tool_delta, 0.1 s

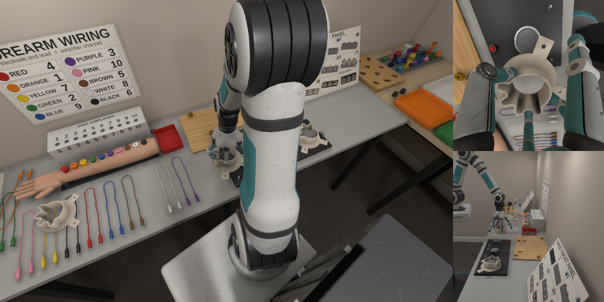R 2 700 503, -1 100 -1, -62 -1 -78, 73, tips 0 -44 146, 96 -31 142, 26 36 146, -26 37 146, -90 -29 145. Base. Head -37 54. Camera 816, 0 80 59, 100 0 0

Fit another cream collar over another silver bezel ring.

R527462501501501517485t500526490i500500500m484479492r515479492l500500500 B500500500 E501499
